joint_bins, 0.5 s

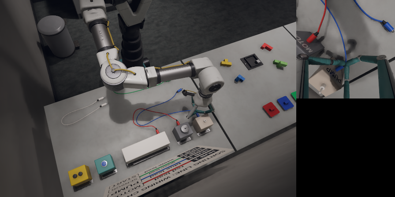R joints 84 13 -86 90 73 -90 -31, 637 65 13, 11 0 -99, -30 95 -4, 1, tips 0 -8 166, 5 4 166, -3 6 165. Torso joints 279. Base. Camera 815 -343 910, -36 23 -90, 45 89 5

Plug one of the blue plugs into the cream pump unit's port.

128 127 128 127 128 128 127 0 128 128 128 128 128 128 128 128 128 128 128 128 128
